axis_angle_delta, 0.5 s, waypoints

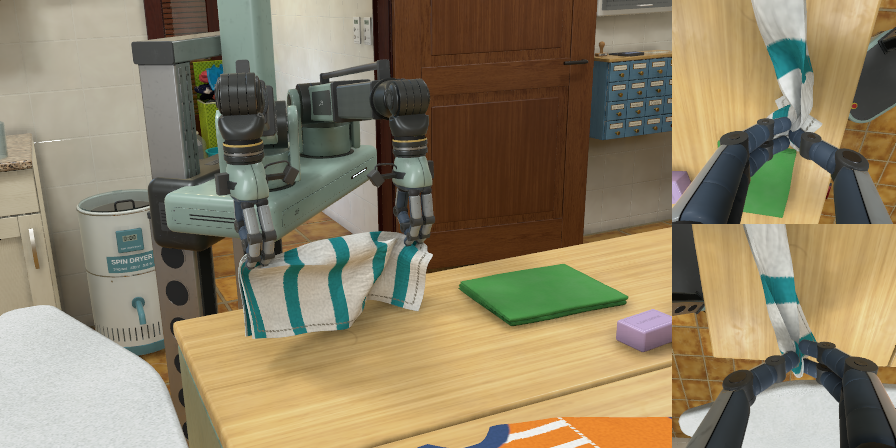R 285 -627 1022, 0 0 -100, 78 -63 0, 0, tips 0 7 141, 12 24 146, -12 24 146. L 462 -365 982, 4 -5 -100, -73 68 -7, 0, tips 0 14 144, 12 0 145, -12 -1 145. Camera 853 -1560 1404, -39 87 -30, 92 40 -4

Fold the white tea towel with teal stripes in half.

right position: 3.8 -4.5 0.4; rotation: 0.30 -0.61 -0.73 0.6; thumb: 0.0 1.3 -0.9; index: 0.0 -1.4 -0.4; middle: 0.0 -1.5 -0.5
left position: 6.1 -3.8 3.9; rotation: -0.64 -0.71 0.28 15.6; thumb: 0.0 -1.9 -1.0; index: 0.0 1.5 -0.8; middle: 0.0 1.5 -0.8
